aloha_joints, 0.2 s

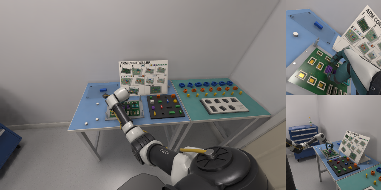R joints 36 0 68 -18 -68 31, 633 -280 63, 2 1 -100, 87 -49 1, 37, tips 15 21 124, 24 73 126, 7 73 125, -10 40 66, -21 39 59. Torso joints 321. Base. Head -36 40. Camera 88 -53 687, 58 -45 -68, -59 -81 3
[0.633, 0.005, 1.191, -0.311, -1.186, 0.546, 0.39, 0.015, 0.021, 0.124, 0.024, 0.073, 0.126, 0.007, 0.073, 0.125, -0.010, 0.040, 0.066, -0.021, 0.039, 0.059, 0.321, 0.000, 0.000, 0.000, -0.627, 0.697]

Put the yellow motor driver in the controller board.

[0.635, 0.019, 1.246, -0.289, -1.242, 0.521, 0.39, 0.015, 0.021, 0.124, 0.024, 0.073, 0.126, 0.006, 0.074, 0.125, -0.010, 0.041, 0.065, -0.021, 0.039, 0.059, 0.321, 0.000, 0.000, 0.000, -0.626, 0.697]
